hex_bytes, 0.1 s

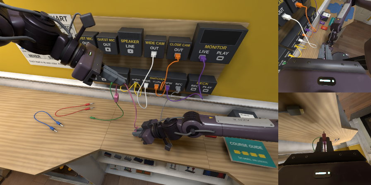R -15 561 290, -70 67 27, -49 -17 -85, 11. L -57 226 286, 74 67 10, 13 0 -99, 2. Base. Head -2 44. Camera 656, 0 70 72, 100 0 0

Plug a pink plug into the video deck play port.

84C7CD77884F7F3794FFF80381084A7F8801807FFF800800800800800
